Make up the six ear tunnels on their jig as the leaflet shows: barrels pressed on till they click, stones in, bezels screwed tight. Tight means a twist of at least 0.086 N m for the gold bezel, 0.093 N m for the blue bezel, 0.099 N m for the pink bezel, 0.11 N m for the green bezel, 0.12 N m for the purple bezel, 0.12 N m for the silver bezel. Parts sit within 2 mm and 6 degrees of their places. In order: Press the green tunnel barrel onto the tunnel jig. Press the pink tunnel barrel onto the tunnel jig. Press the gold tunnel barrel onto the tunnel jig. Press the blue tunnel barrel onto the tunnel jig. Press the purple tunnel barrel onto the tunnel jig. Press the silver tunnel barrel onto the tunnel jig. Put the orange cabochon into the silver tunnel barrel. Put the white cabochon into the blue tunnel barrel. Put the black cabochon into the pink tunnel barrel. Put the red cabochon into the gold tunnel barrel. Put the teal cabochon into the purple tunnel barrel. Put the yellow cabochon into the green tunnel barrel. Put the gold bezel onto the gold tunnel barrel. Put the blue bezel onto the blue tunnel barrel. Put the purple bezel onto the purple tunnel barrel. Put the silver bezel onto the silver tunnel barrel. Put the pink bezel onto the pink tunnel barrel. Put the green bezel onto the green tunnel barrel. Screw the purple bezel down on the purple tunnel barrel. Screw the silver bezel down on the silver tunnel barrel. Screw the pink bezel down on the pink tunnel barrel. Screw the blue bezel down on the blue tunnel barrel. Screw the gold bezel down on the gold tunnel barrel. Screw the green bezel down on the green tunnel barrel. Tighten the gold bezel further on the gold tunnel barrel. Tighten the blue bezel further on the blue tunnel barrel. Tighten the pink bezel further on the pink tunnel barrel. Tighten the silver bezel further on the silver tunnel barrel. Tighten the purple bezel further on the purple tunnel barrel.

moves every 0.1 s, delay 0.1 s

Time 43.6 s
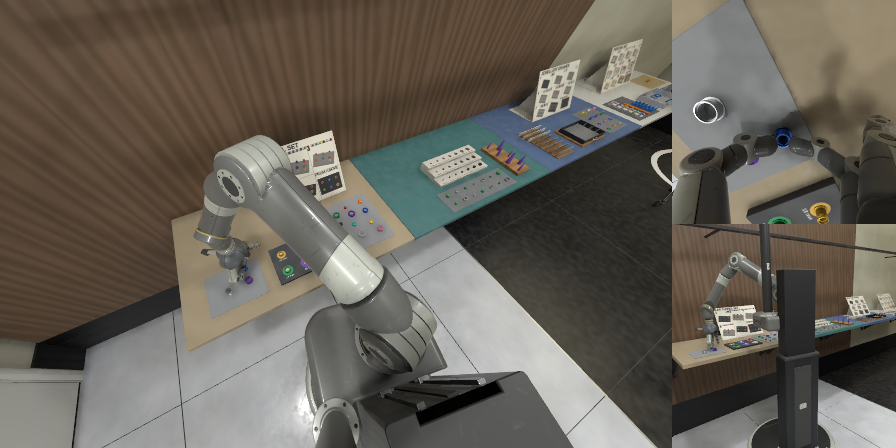C555 R406710342500600502506498600012t500480657i530612668m500516660r470611668e465564320

R525475512t500505498i500499500m500493497r500501499
R536483518i500497502r500501499
R542492521t500506497i500493504m500492496r500498501
R543497521i500492505r500494504
R544500521e526491513
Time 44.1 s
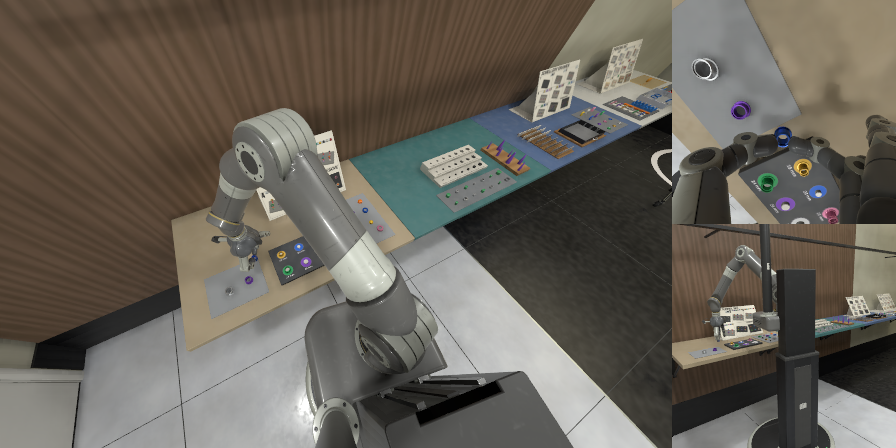C555 R421699349499600502506498600012t500480658i530610669m500515660r470610669e478553321

R544500521i500493504r500494503e526493513
R544500521e525493510
R543500520500500499500e525494509
R541502519i500497501r500495502
R536504518r500494503
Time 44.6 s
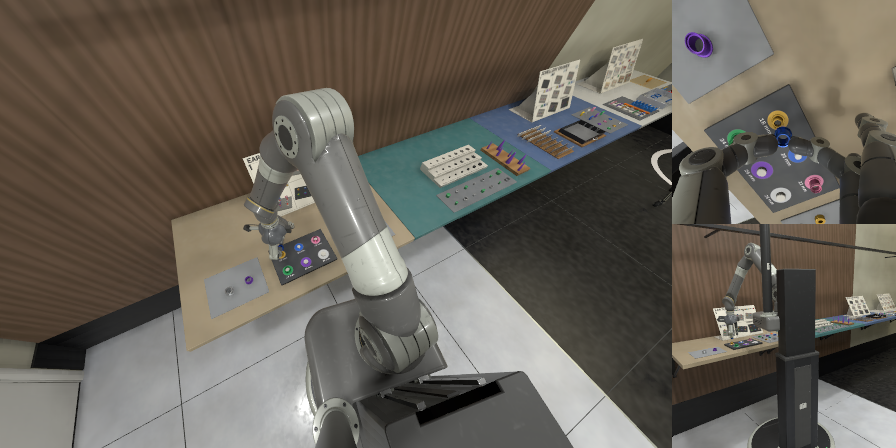C555 R446698361500600502506498600012t500480658i530600674m500515660r470603673e492548328

R526508513
R516511508i500497501r500495502
R509511504
R506509501
R504506500
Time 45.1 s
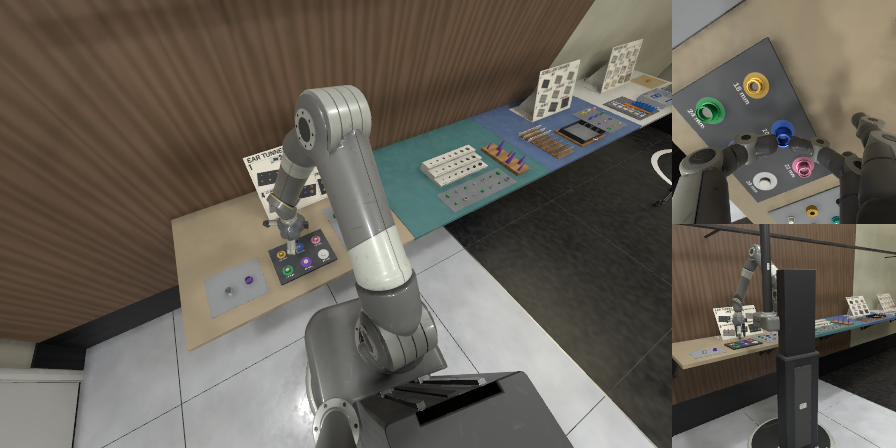C555 R458703367500600502506498600012t500480658i530596676m500515660r470595676e498550332

R502503500
hold
hold
hold
R500502499t500507497m500489495r500501500
R501504499t500508496m500488494
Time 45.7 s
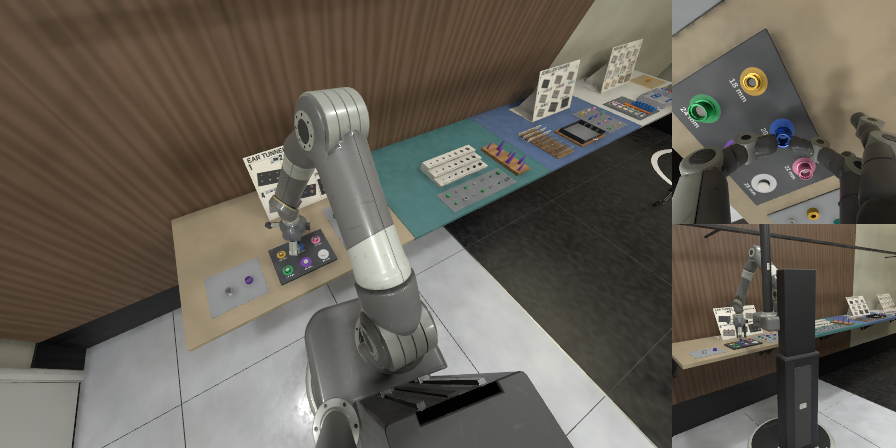C555 R459705367500600502506498600012t500480658i530595676m500515660r470594676e498550333

R501506499
R500506500r500499500
R500507500
R500508500
R500510500
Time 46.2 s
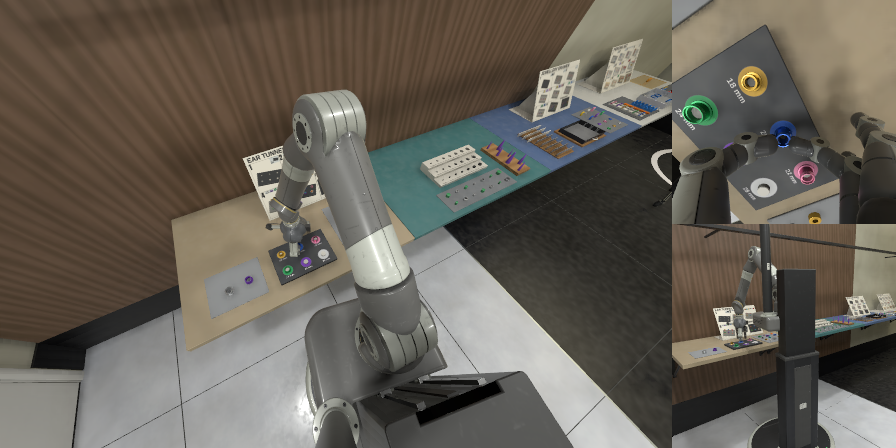C555 R460707367500600502506498600012t500481658i530595676m500516660r470594676e496552334

R500510500
R501508500
R501508500500500500500
hold
hold
R500505500t500504499m500493498
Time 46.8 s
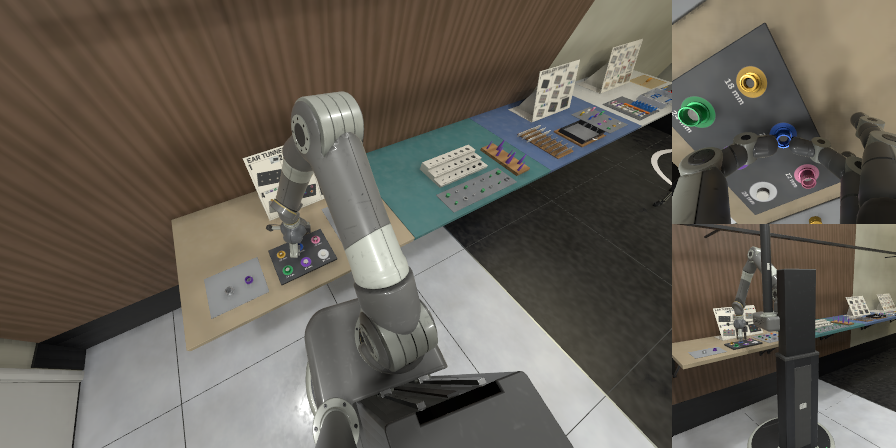C554 R459708367500600502506498600012t500481657i530595676m500516659r470594676e495553335

R500503500t500500501m500499500
R500502500t500498500m500501500
Rt500497500m500503500
R500501500t500495500m500504500
R500499500i500502499m500505500r500502499
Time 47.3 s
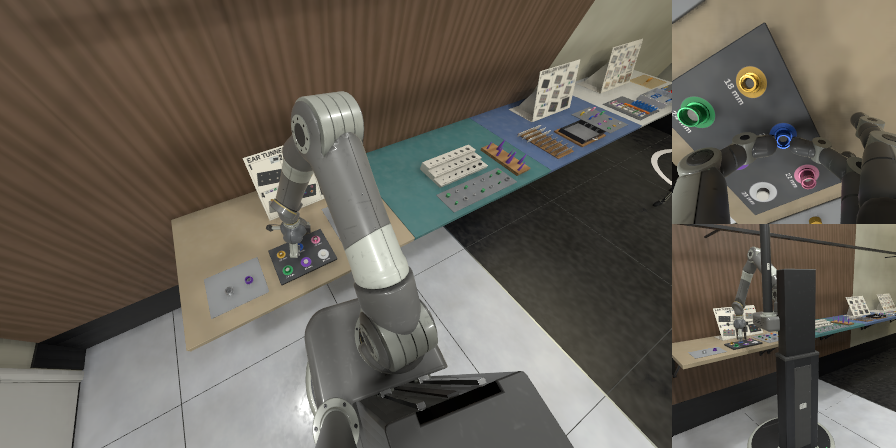C555 R460709367500600502506498600016t500479657i530595676m500518659r470594676e496553335

R501496500t500498500i500507497m500503500r500507497
R501493500i500516491m500502501r500518490
R500489500t500499501i500517490m500501501r500520489
R498485499t500497501i500516489m500503501r500519487
R492482493i500514490r500513490
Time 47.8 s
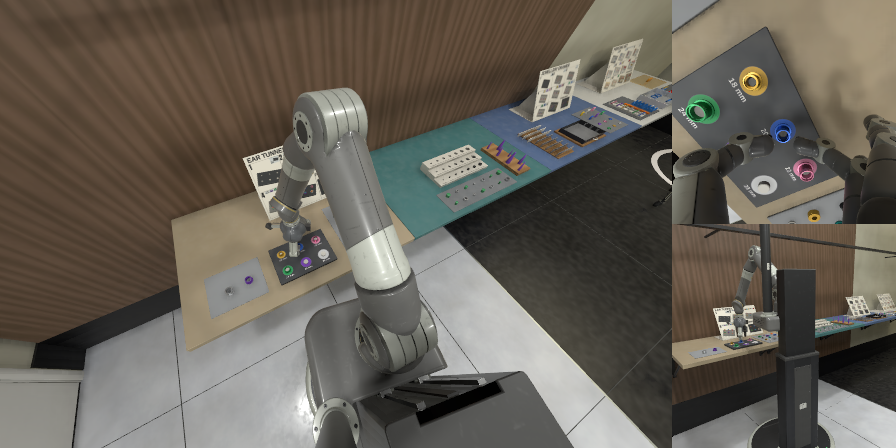C555 R460705367500600502506498600023t500476657i530611668m500522660r470612667e497551333

R483482487i500511492r500509493
R472488479i500507494r500506495
R464495472i500503497m500501500
R460499469
R459499469i500505496e477503488
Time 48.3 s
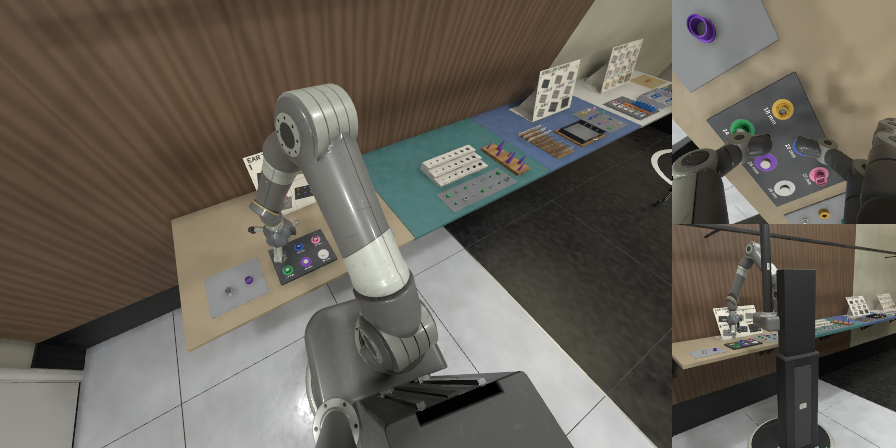C555 R446698356500600502506498600028t500473658i530621661m500524660r470621660e492546325

R460500469i500505496r500503497
R461501469r500503497
R460501469500500501500r500503497
R461501470r500503497
R465505473r500503497
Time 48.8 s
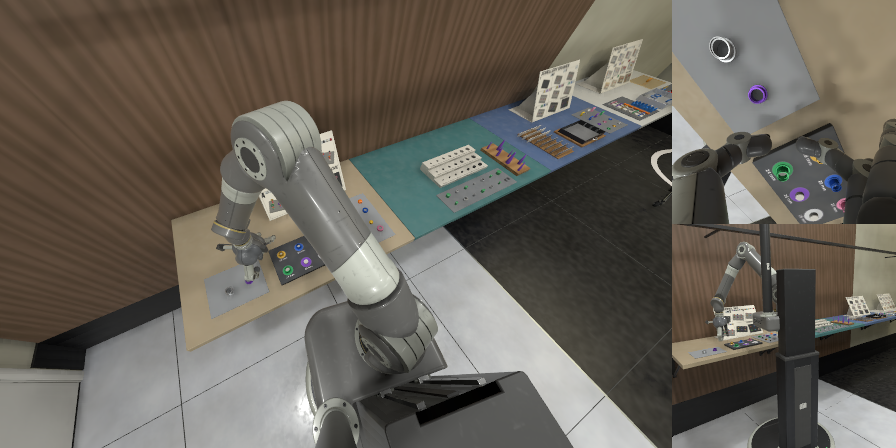C555 R423699339500600502506498600028t500473658i530625657m500525660r470618663e479549318

R471511478
R482514486
R493515494
R500511499r500506495
R502506500
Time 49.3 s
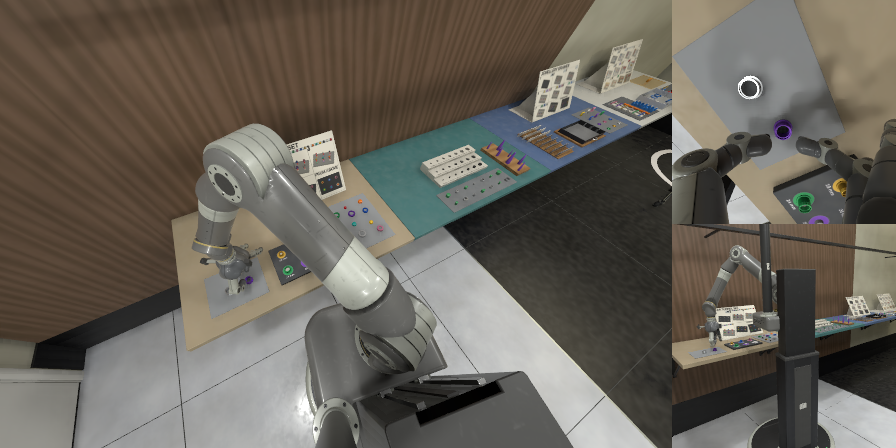C555 R412705330500600502506498600028t500473658i530625657m500525660r470616665e468555313

R502503500
Rr500505496
Rr500505496
Rr500505496
Rr500504496
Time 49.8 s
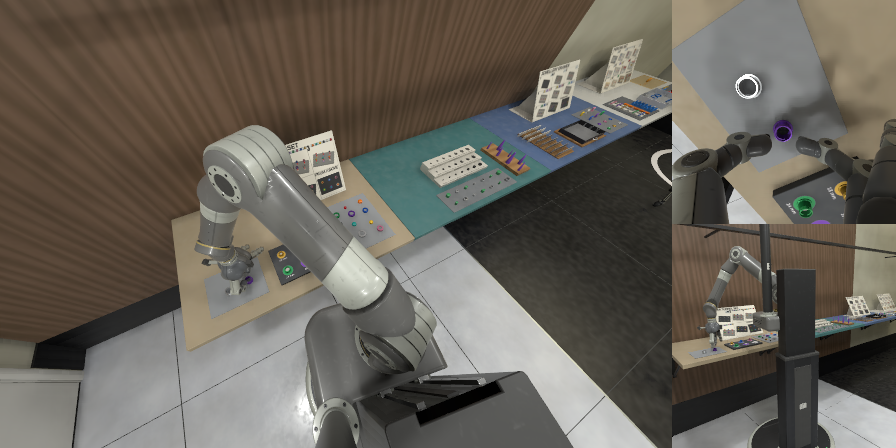C555 R413706330500600502506498600028t500473658i530625657m500525660r470621660e467556314

R501504500r500503497
R501509500
R501511500
R500510500t500504500m500496500
R500507500t500505500m500495500
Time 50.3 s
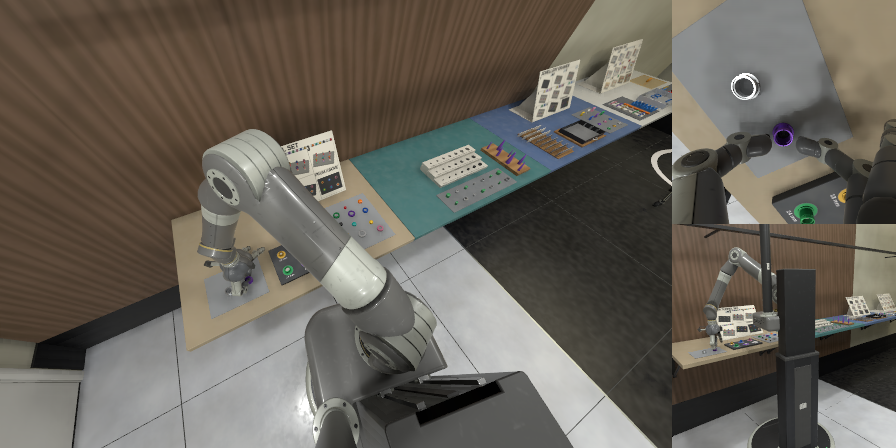C555 R413710330500600502506498600028t500473658i530625657m500525660r470624657e466558314

Rm500495500
Rt500504500m500495500
Rt500498500m500499500
Rt500500499i500499501m500497498r500498502
Rt500501498i500496504m500495497r500493506
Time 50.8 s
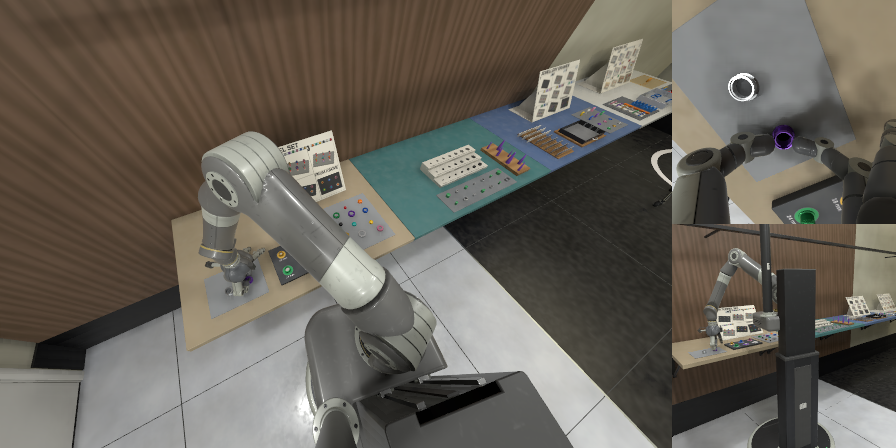C555 R413711330500600502506498600020t500477658i530625657m500520661r470625657e465559315

Ri500494505
Rt500503499i500493506r500492506
Ri500494505m500496499r500493505
Ri500494504r500493505
R501498500i500497502r500493505
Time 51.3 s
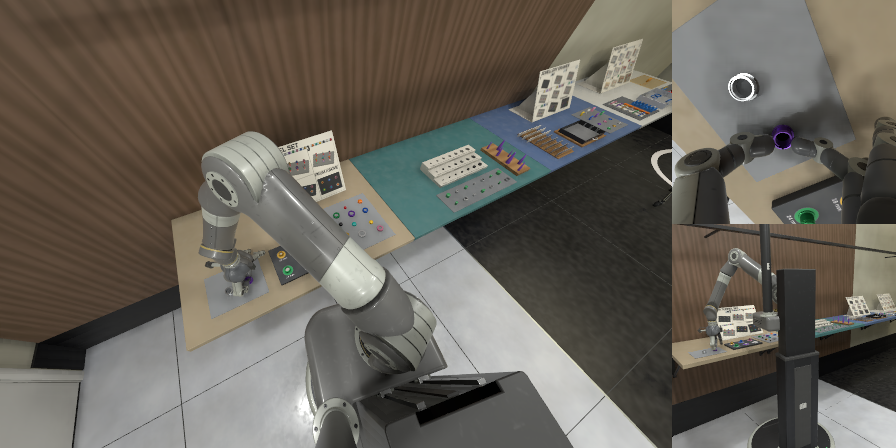C555 R413711330500600502506498600019t500477657i530617664m500519659r470614665e465559314

R501494500i500498502
R503485501t500503499i500495503m500495498r500496502
R507474503499501500500t500504499i500494504m500494498r500496502
R518472507499503500500m500493497r500494503
R533479512500504499500t500505498i500493504m500492497r500493504
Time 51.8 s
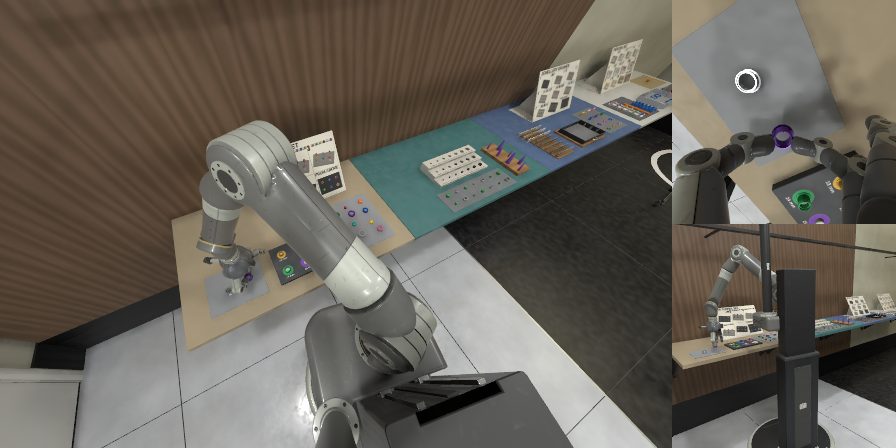C555 R415703331499600502507498600018t500477658i530610669m500519660r470607670e469554314

R541488515500505499500i500492505r500493504e527482506
R544495516500506500500t500506497i500492505r500493504
R546499516499507500500i500493504r500494503
R546500516499507499500
R545500516500506499500
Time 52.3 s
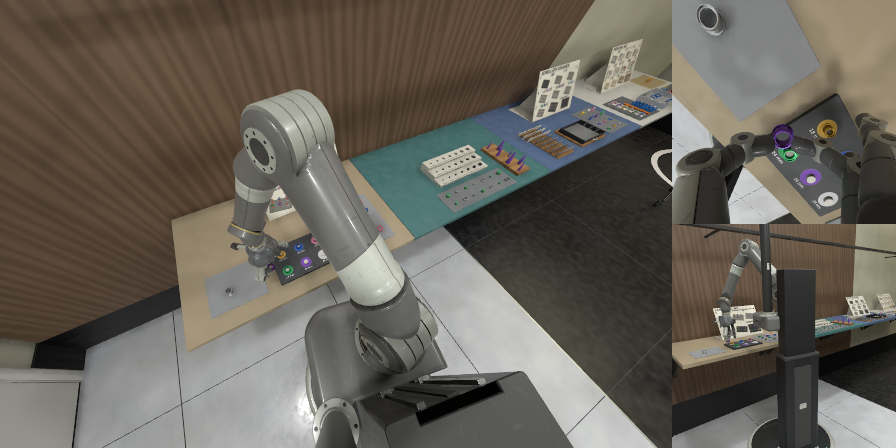C555 R439698339500600501518499598018t500477658i530600675m500519660r470597675e483545316

R545500516500506500500
R544501515500506500500
R542502515500506499500
R533506512500505499500
R522511508500503499500
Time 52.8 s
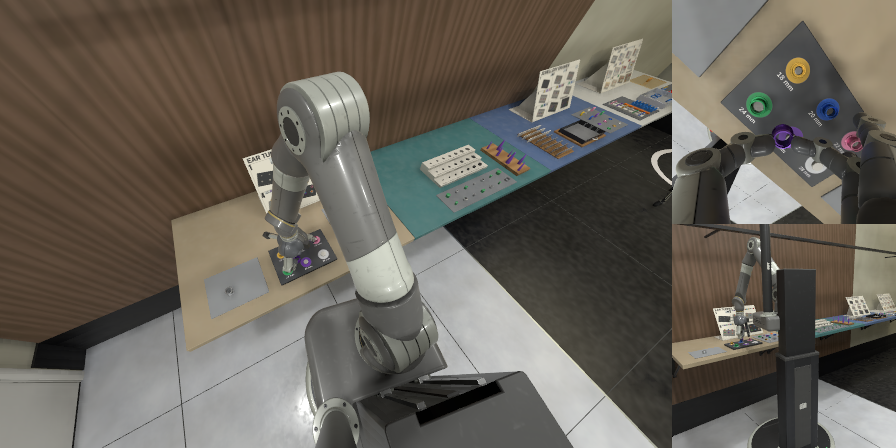C555 R463699348500600502530498595018t500477658i530598675m500519661r470596676e495541320

R513512504
R507509501
R504506499
R503504499
R501503500
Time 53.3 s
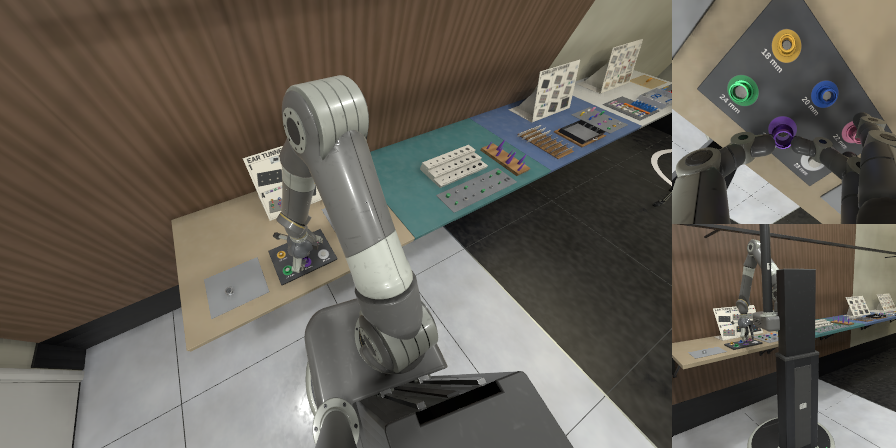C555 R469704349501600501531498595018t500477658i530598675m500519661r470596676e496543324

hold
hold
R500499500500501501500
hold
R500500500500500500500
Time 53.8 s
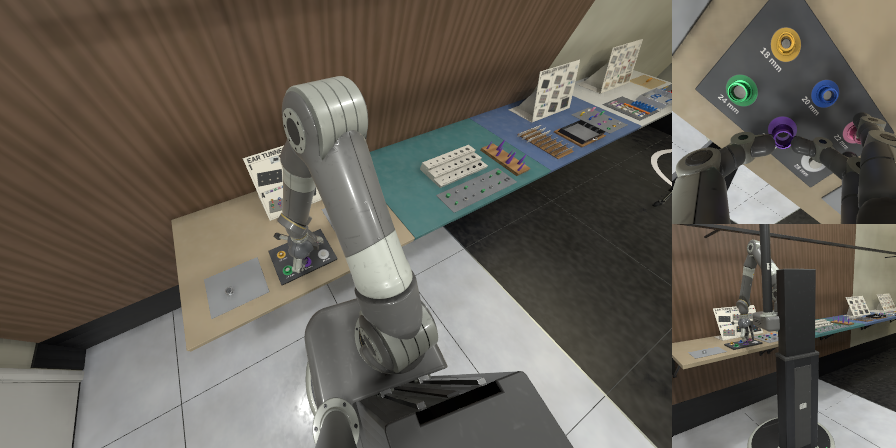C555 R469705349500600501532499595018t500477658i530598675m500519661r470596676e495544324

R500501499t500507497i500499500m500488494
R501503499r500499501
R501505500t500508496i500498500m500487493
R500506500i500497501
R500506500
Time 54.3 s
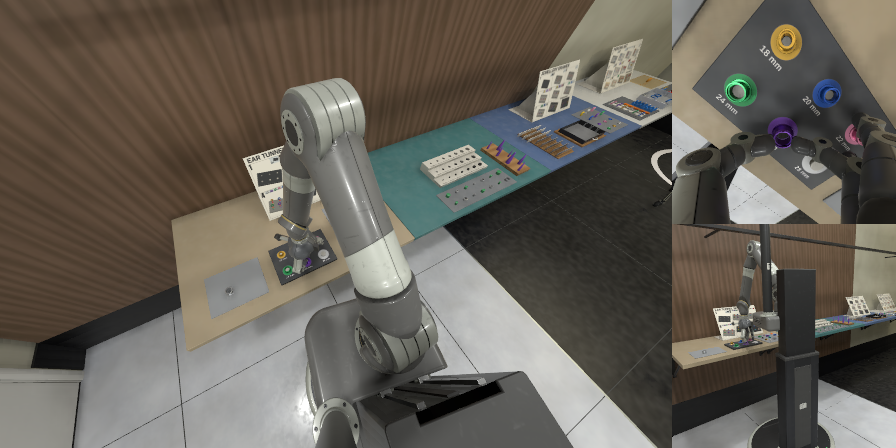C555 R469706349501600501532499595018t500477658i530596676m500518660r470595676e495545325

R501507500
R501509500
R501511500
R501510500
hold
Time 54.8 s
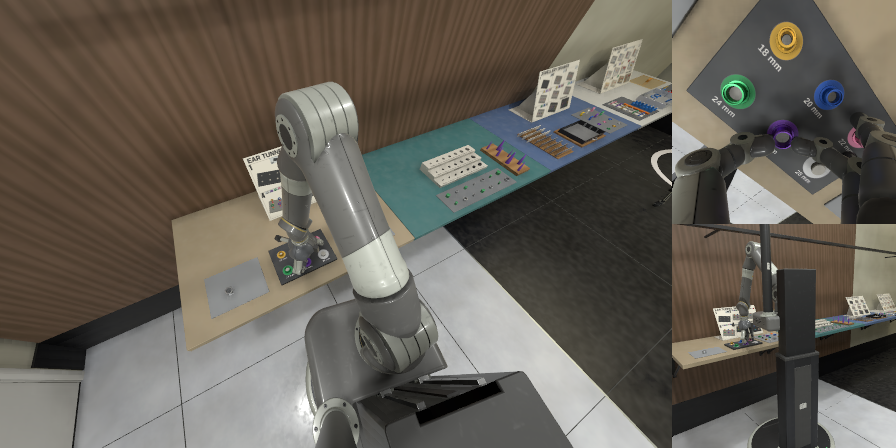C554 R469708350501600503532497595019t500477657i530595676m500519659r470596676e492546326

R501509500
hold
hold
R501505500t500504499m500493498
R501503500t500500501i500500501m500499500r500499500
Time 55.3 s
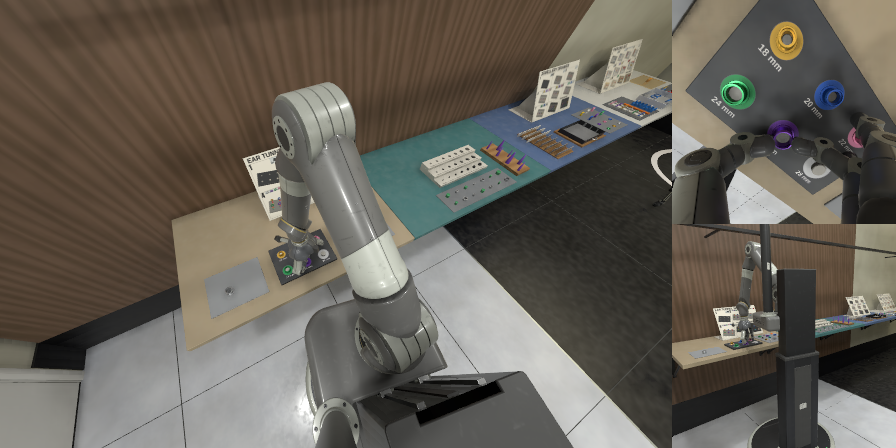C554 R469708349501600503532497595019t500477657i530595676m500519659r470596676e491546325

R501502500t500498500i500501500m500501500r500501500
Rt500497500i500499500m500503500r500501500
R501501500t500495500i500501499m500505500r500500501
Rt500497500i500499500m500504500r500499500
R500498500
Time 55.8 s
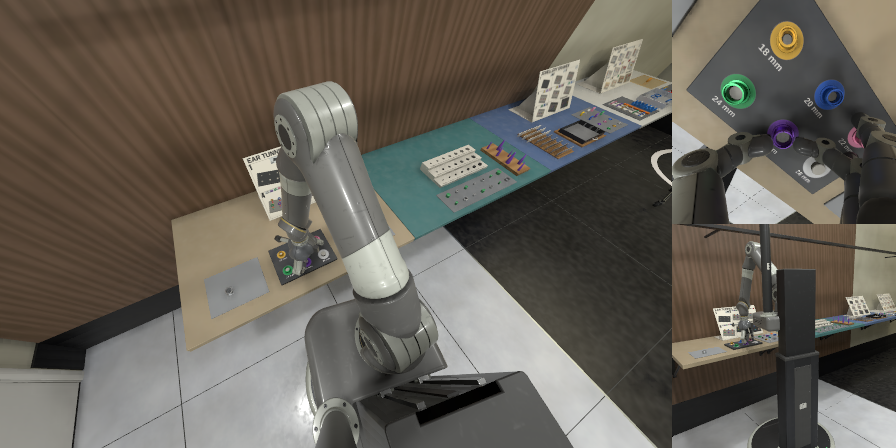C555 R469708349501600503532497595025t500474657i530596676m500522659r470597676e492546325

R500495500
R501490500i500501500m500501500r500501499
R499485500i500514493r500515492
R491482497i500517491m500502501r500517490e510490491
R481483492t500499501i500516490r500516490e503491489
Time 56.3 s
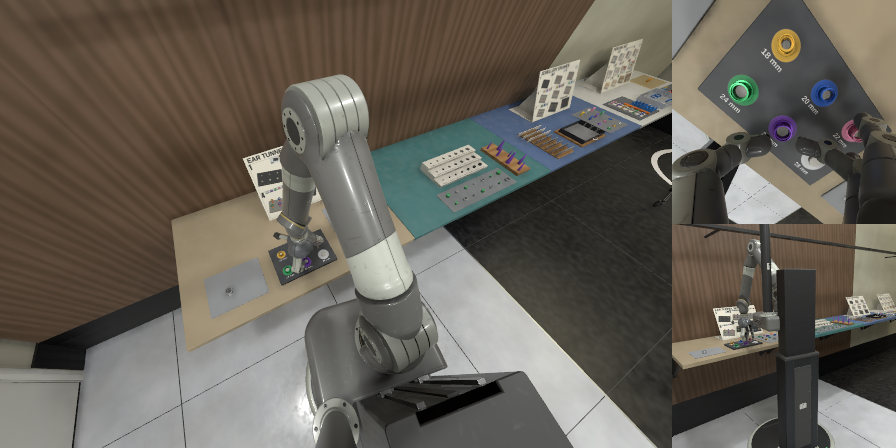C555 R468703349501600502532498595028t500473657i530603673m500524659r470604672e495543323

R469489487500501500500i500515490r500514489
R459495482500502500500i500513490r500512491
R455499481i500510492r500509493
R455500482500501500500r500505496
R455500482500502500500
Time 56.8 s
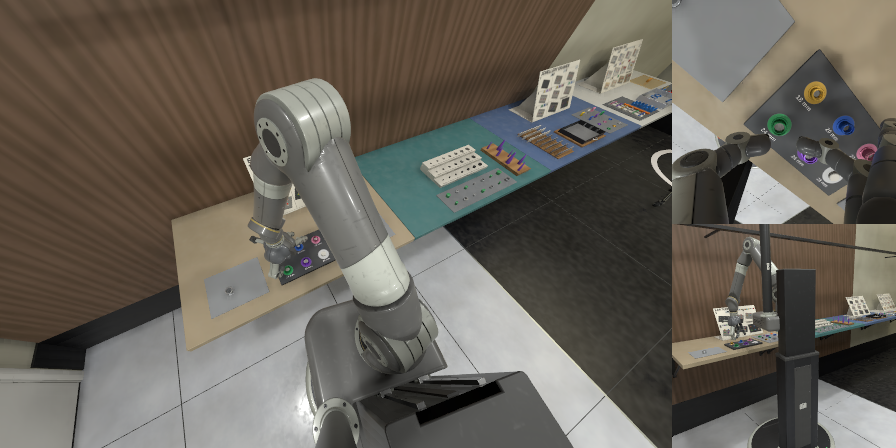C555 R448698341501600502534498594030t500472658i530623659m500525660r470623658e489541316

R455500481i500501499
R455500481500501500500r500501499
R455500482500501501500
R455500481500501501500e480512493
R456500481500502500500
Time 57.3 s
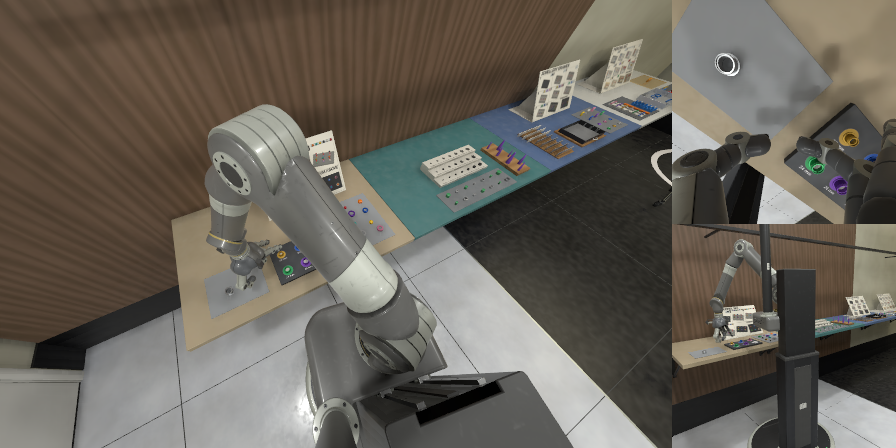C555 R423698330501600502536498593030t500472658i530624657m500525660r470625657e475546309

R456501482
R456502482500501501500
R461506484500501501500
R469511487
R482514493500501501500
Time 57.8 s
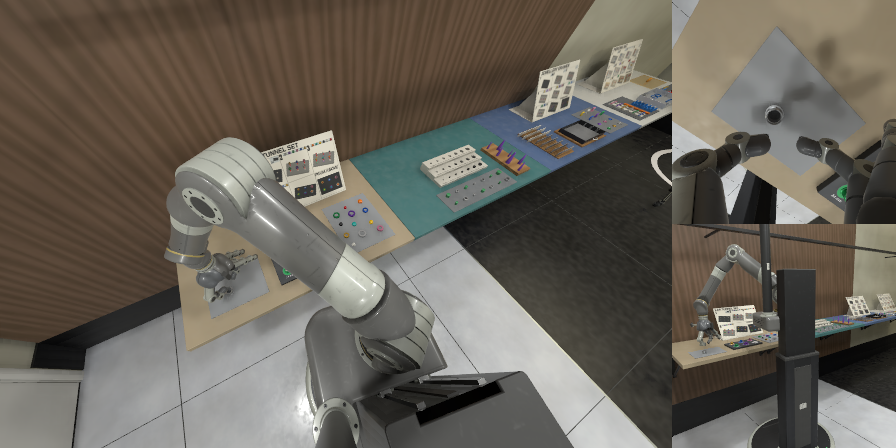C555 R400700321501600502539498592030t500472658i530624657m500525660r470625657e462555304

R493514497
R500511499
R503507500
R502503500
hold
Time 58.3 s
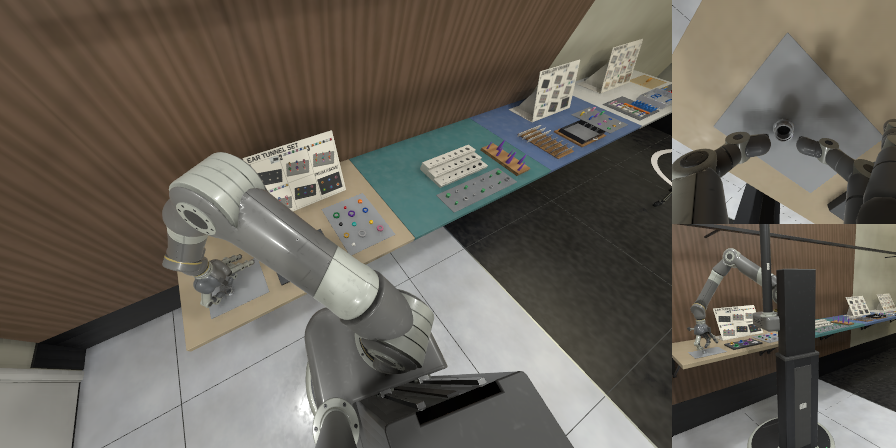C555 R397706319501600502540498592030t500472658i530624657m500525660r470625657e457561304

hold
R500504500
R500509501
R500511501
R500509501t500505500m500496500
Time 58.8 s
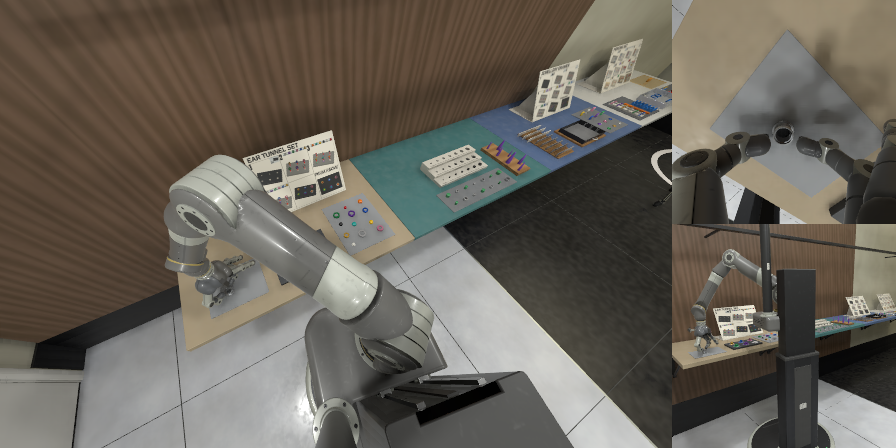C555 R397709319501600502540498592030t500472658i530624657m500525660r470625657e456562304

R501506500m500495500
R501503500t500505500m500495500
Rt500504500m500495500
R500500500t500498500m500499500
Rt500500499i500498501m500497498r500498502
Rt500501498i500494505m500495497r500493506
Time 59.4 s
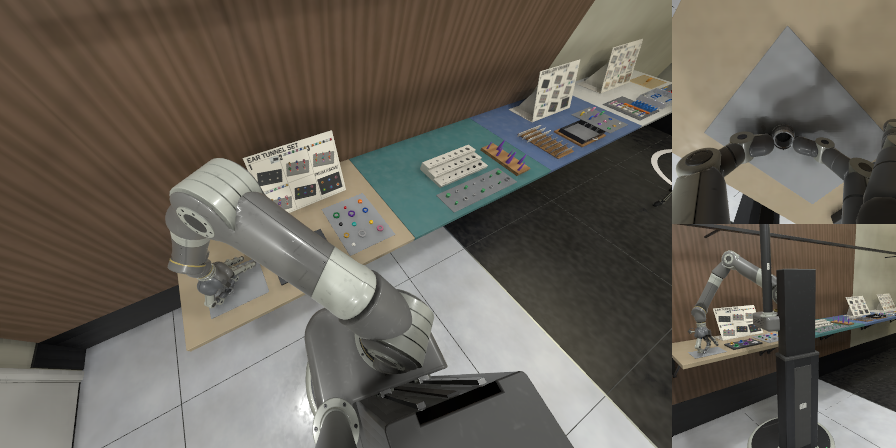C555 R397711319500600502540498592022t500476658i530624657m500521661r470625657e455564304

Ri500493506
Rt500503499i500494505r500492506
Ri500492506m500496499r500492506
R500495500i500492505r500492506
R501489500i500493505r500493505
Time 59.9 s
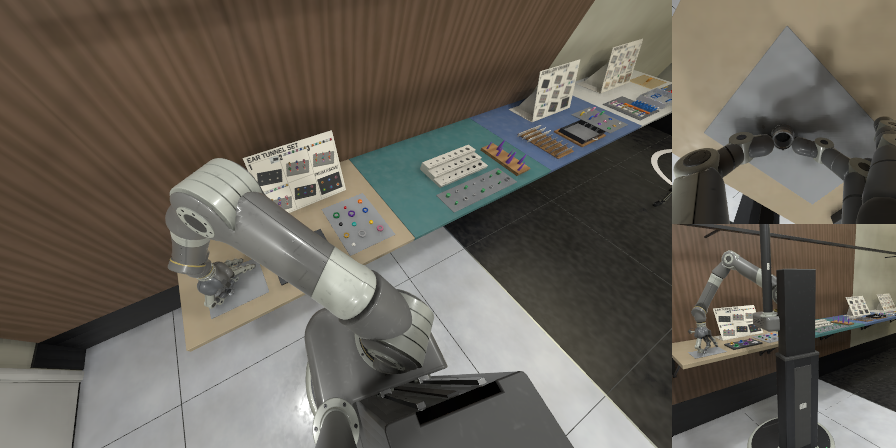C555 R397711319500600502540498592021t500476657i530616664m500520659r470616664e455564304

R507478503t500503499i500495504m500495499r500495503
R515469507t500504499i500494504m500494498r500496503
R528474513500501500500t500505498i500494504m500493497r500494503
R540485518t500506498i500495503m500492497r500493504
R546494521500501499500i500494503m500492496e526482514
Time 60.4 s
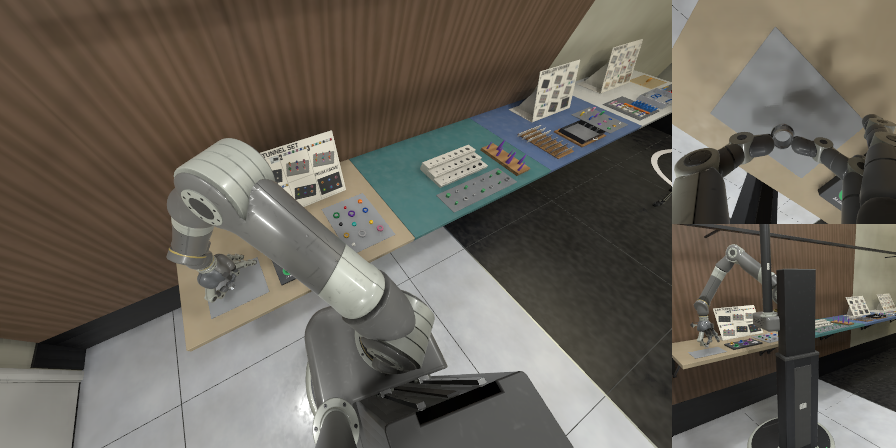C555 R404700322500600502540498592020t500476658i530606671m500519660r470607670e463554304

R547498521r500493503e525486515
R547499521499502499500i500495502m500491496r500494503e523488512
R546500521i500495502r500494503e523489511
R546500521500501500500i500495502e523490512
R547500521500501500500e524490511
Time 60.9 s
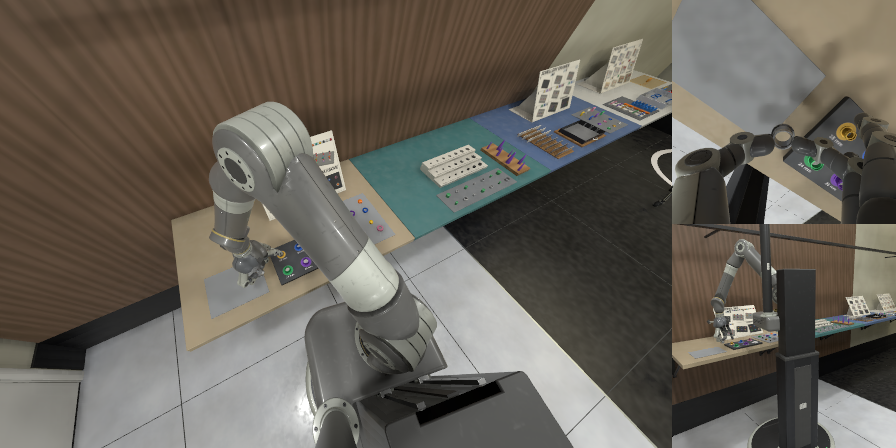C555 R429698334501600501542498591020t500476658i530598674m500519660r470597675e477546311

R547500521500502499500e524492511
R546500521500502499500
R546500521
R547499521500501499500
R547499521500502499500
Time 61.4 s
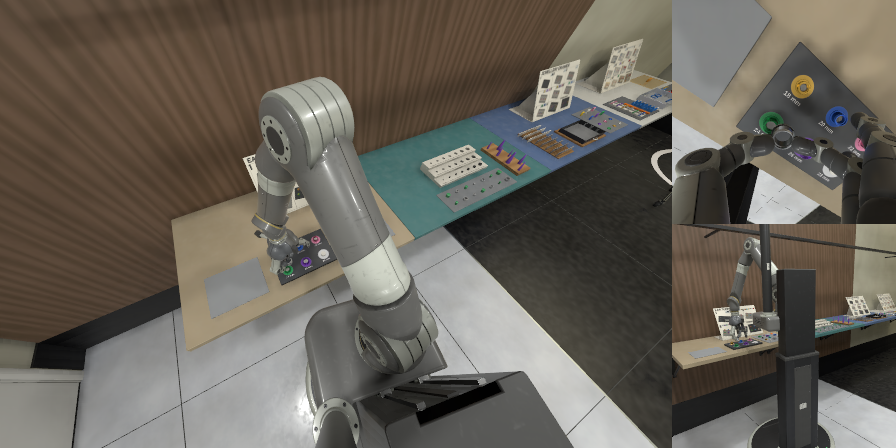C555 R456698346501600502544498590020t500476658i530595676m500519660r470595676e491541318

R546500521500502500500
R544502520
R540504518500501499500
R530508513
R518511508500501500500
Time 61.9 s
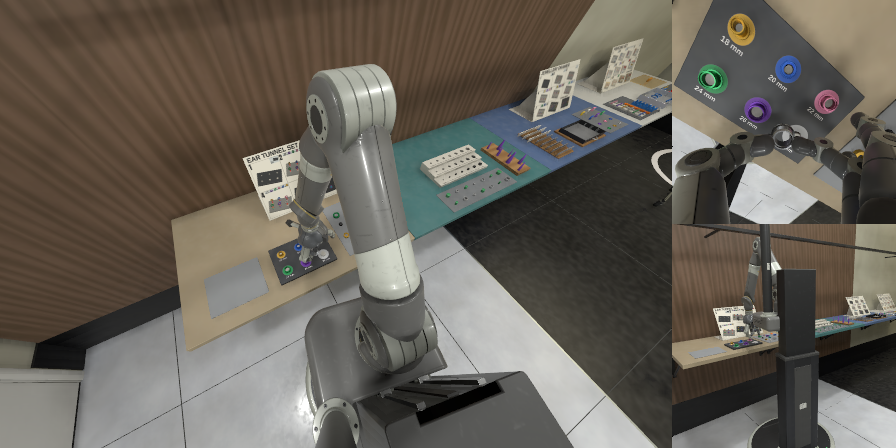C555 R480699357501600501547498588020t500476658i530595676m500519660r470595676e505540324

R510511503
R505509500
R503505498
R502503499
hold
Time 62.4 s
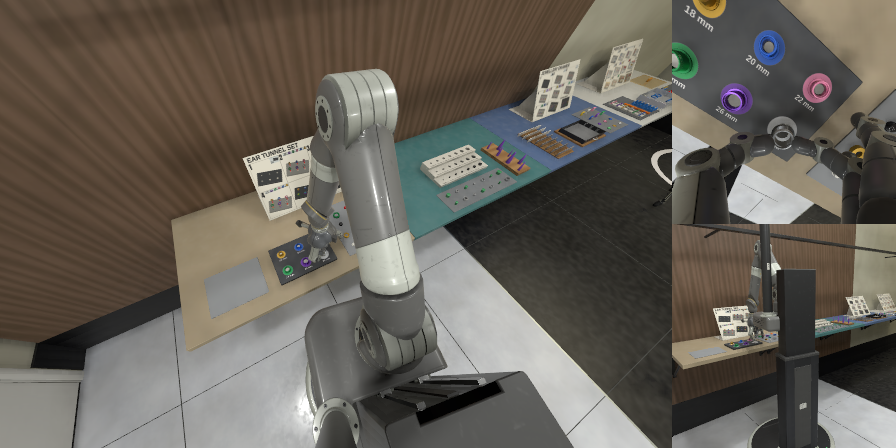C555 R486704359501600501547498588020t500476658i530595676m500519660r470595676e507543328

hold
hold
R500502499t500506496m500490495
R500505499t500508496m500488494
R500506499
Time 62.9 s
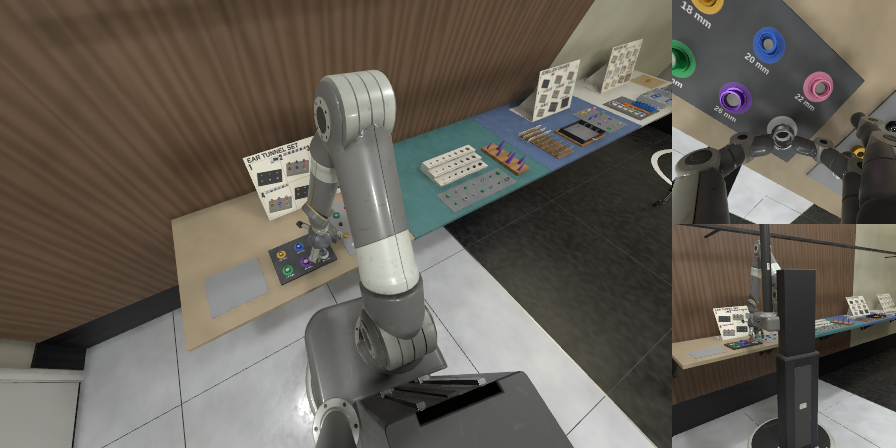C555 R487705358501600501547498588020t500476658i530595676m500519660r470595676e506543329

R500506500m500487494
R500507500
R501509500
R501510500
R500510500
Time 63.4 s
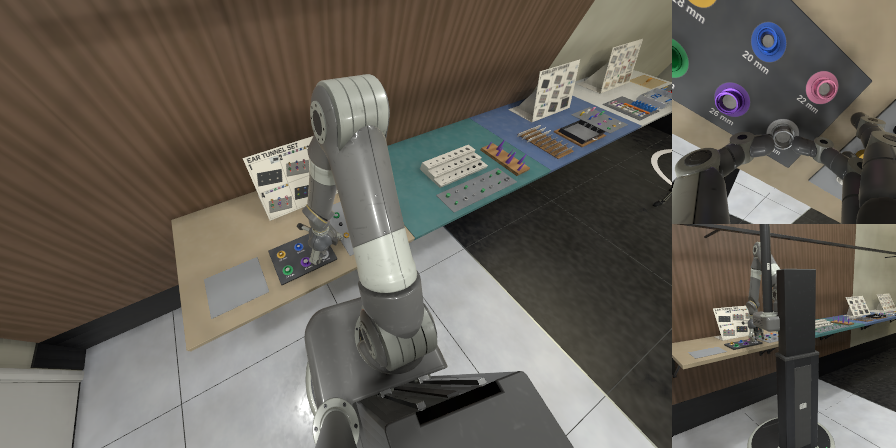C555 R487708358501600501547498588020t500476658i530595676m500520660r470595676e504545331

hold
R501508500500500500500
hold
hold
R500505500t500504499m500493498
R500503500t500500501m500499500
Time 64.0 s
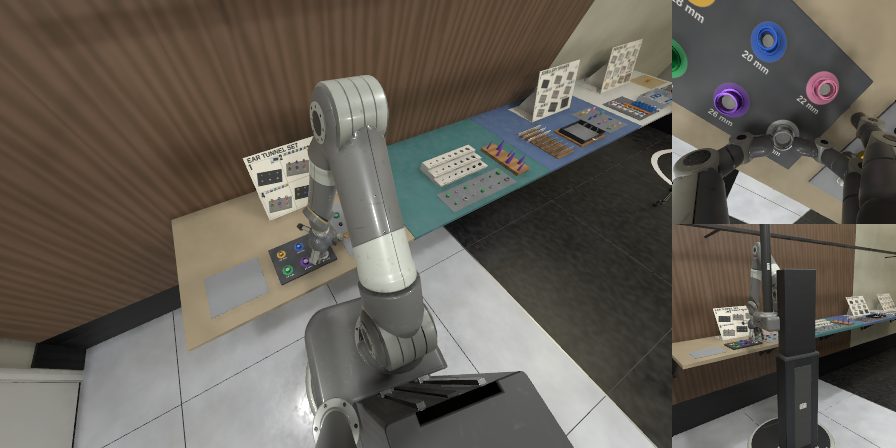C554 R486708359501600502547498588021t500476657i530595676m500520659r470595676e504546331

R500502500t500498500m500501500
Rt500497500m500503500
R500501500t500495500m500504500
R500499500
R500496500t500498500i500507497m500504501r500507497
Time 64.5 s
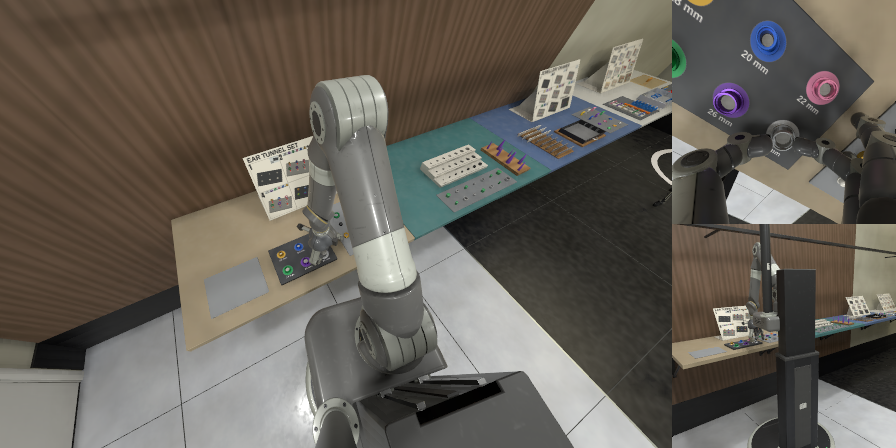C555 R487708358501600502547498588025t500473657i530595676m500522659r470595676e504546331

R500494500i500516492r500517491
R500489500t500500501i500517491r500517490
R501485501i500516489m500502501r500516490
R506482510i500513490r500513490e518490495
R513482521t500504500i500512490m500497500r500512490
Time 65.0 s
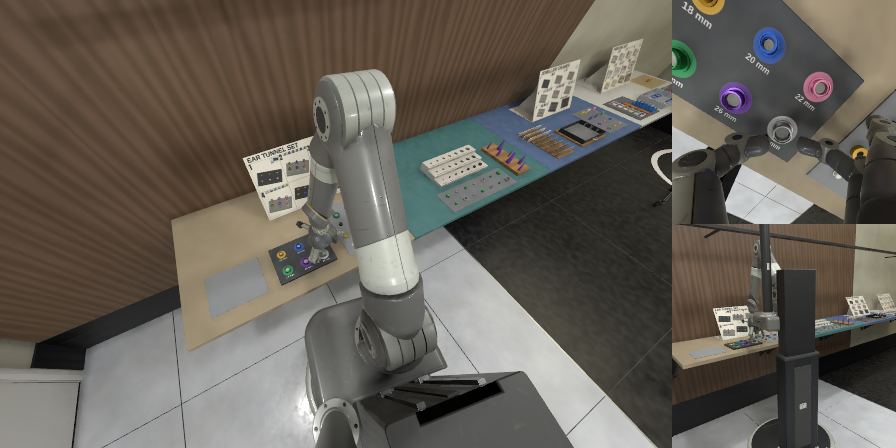C555 R487704358501600502547498588031t500471658i530612667m500526660r470613667e506542328

R520488534t500503499i500507494m500497499r500507494
R525496543t500504500i500505496m500497500r500505496
R527499547t500502500i500501500m500497499r500501500
R527500547i500501499m500499500r500501499
R527500546t500501499i500498501m500497499r500499501
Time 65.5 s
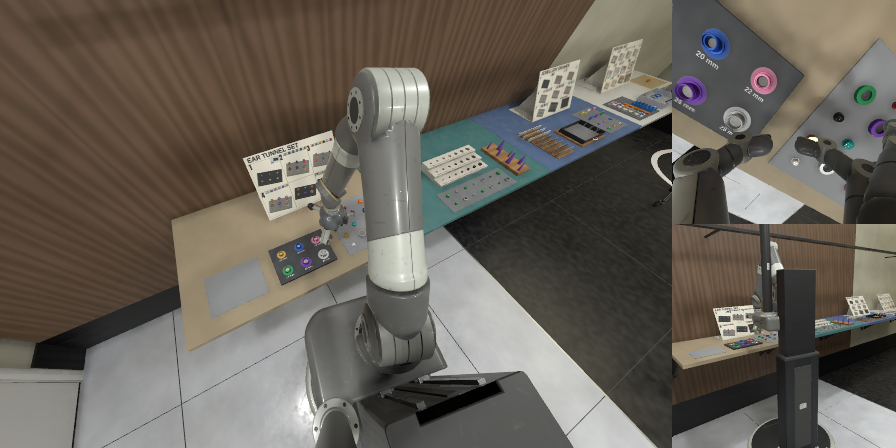C555 R498698378501600501547498588025t500475658i530625657m500523660r470625657e520543332

R527500546t500499500i500500499m500500501r500501499
R527500546t500500501i500503497
R527500547t500500501i500503497
R527499547r500502498
R527500546e518521516
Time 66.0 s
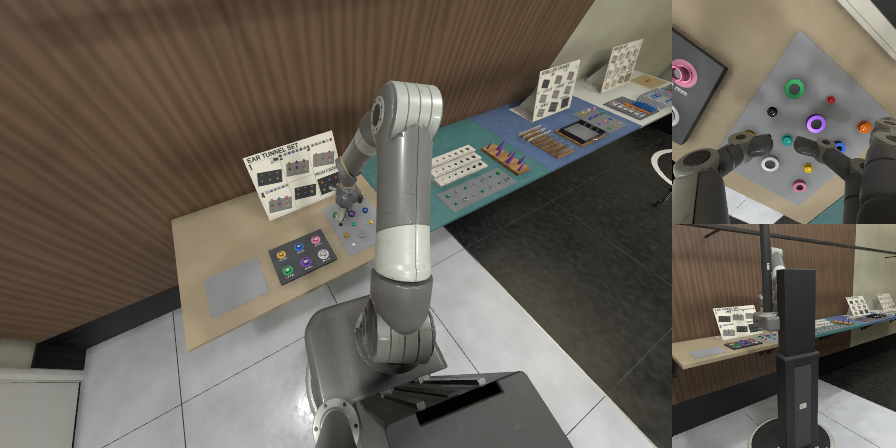C555 R513698404501600501547499588024t500475658i530619662m500522660r470623659e530553343

R527501546i500507494
R526502546
R523508541
R519514533i500503497
R511517520
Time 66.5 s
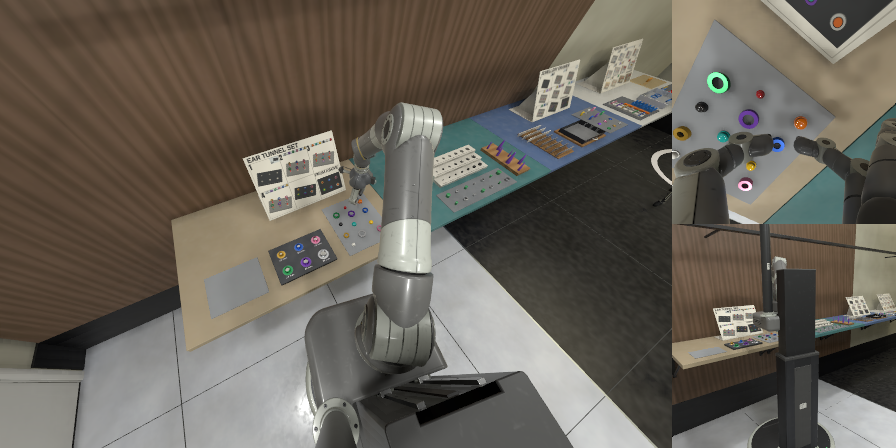C555 R528700429501600501547499588024t500475658i530624658m500522660r470623659e538568353

R505517508
R502512501i500503497
R502507499
R502503499
R500501499501500500500
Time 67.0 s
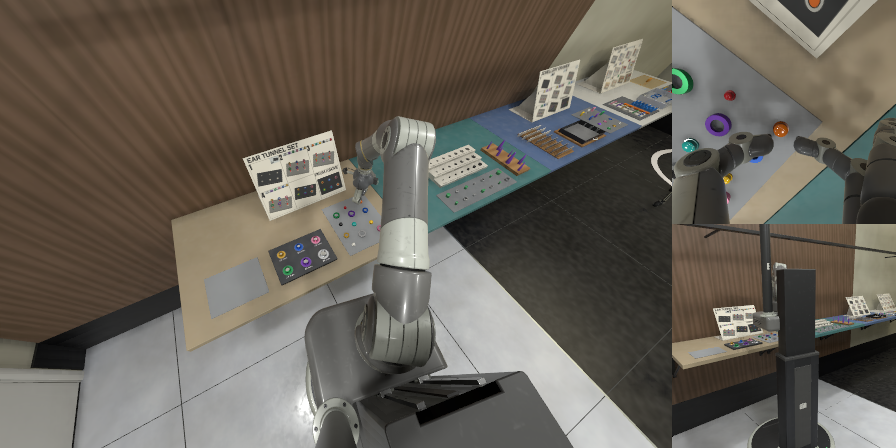C555 R531707434501600501547499588024t500475658i530622660m500522660r470623659e539576357

hold
hold
hold
hold
R499502499
R499504499
